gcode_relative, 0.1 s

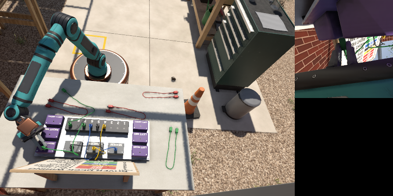R 954 21 916, 57 77 -27, -80 60 0, 13. Camera 1151 457 1889, -53 4 -85, -15 98 14

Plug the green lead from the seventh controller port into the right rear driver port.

G91 G1 X0.7 Y-0.6 Z-2.0 A0.0 B0.0 C0.0 S0.3
